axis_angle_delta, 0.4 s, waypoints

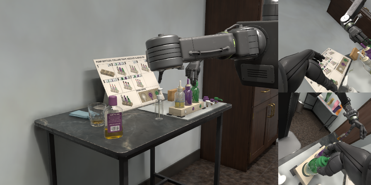R 441 -127 148, 0 0 -100, -26 97 0, 30, tips 13 18 105, 20 60 105, 5 61 106, -8 34 55, -18 33 50. L 476 135 220, 47 -43 -77, -57 51 -64, 80, tips 13 7 104, 18 -86 105, 3 -85 106, -11 -86 103, -24 -86 87. Base. Camera -310 1153 397, 65 -73 -20, -75 -66 -1

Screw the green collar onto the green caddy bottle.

right position: 0.0 -0.1 -0.3; gripper: 1.0; thumb: 0.7 4.8 -2.8; index: -0.3 -2.6 -1.0; middle: -0.1 -2.5 -1.2; ring: 0.0 0.0 -0.2; little: 0.0 0.0 -0.2
left position: 0.0 0.0 0.0; rotation: -0.87 -0.49 0.00 0.1; gripper: 8.0; thumb: 0.1 0.0 0.0; index: 0.0 0.0 0.0; middle: 0.0 0.0 0.0; ring: 0.0 0.0 0.0; little: 0.0 0.0 0.0
base: 0.0 0.0 0.0
